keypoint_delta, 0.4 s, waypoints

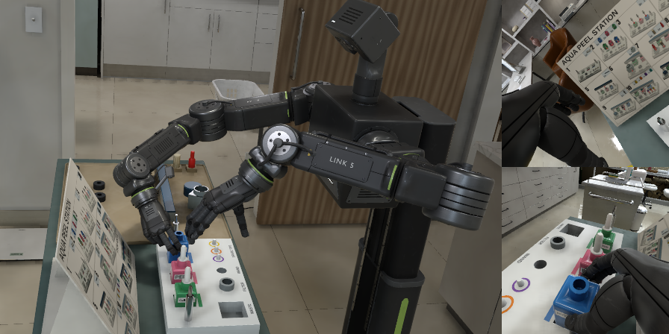R -94 754 1269, 52 84 15, 21 4 -98, 38, tips 11 12 104, 20 63 105, 5 63 106, -8 36 47, -18 35 43. L 1 547 970, 0 100 0, 97 0 23, 81, tips 13 10 103, 18 -89 104, 3 -90 105, -11 -90 102, -24 -88 86. Base. Camera 836, 4 39 92, 99 -11 0

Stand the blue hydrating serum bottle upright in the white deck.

R499519501504500484497499513t503528493i499486497m500486496r500500500l500500500 L500500500 B500500500
